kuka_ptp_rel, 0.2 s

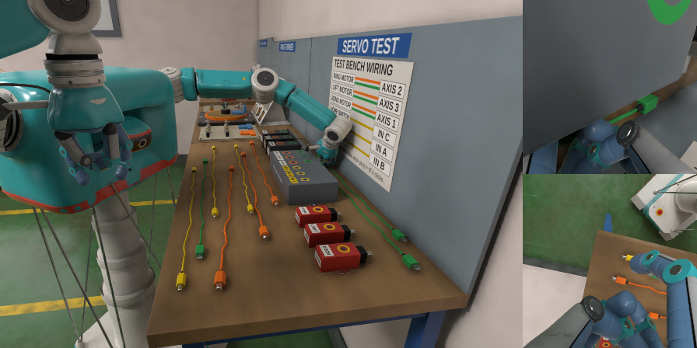R joints 79 76 -42 116 -70 111 153, 377 -302 1088, 0 0 -100, 0 100 0, 0, tips 0 26 79, 32 0 123, 0 32 123, 14 0 93. L joints 85 48 -120 46 96 -87 2, 517 553 847, -34 57 -75, -90 5 44, 0, tips 0 -25 79, 25 0 123, 0 -25 123, 15 0 94. Torso joints 405. Base. Camera 721 -563 1256, -35 85 -39, 93 38 0

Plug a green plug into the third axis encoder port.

L: PTP_REL {A1 -0.10, A2 0.02, A3 0.02, A4 0.01, A5 -0.04, A6 0.09, A7 0.03}
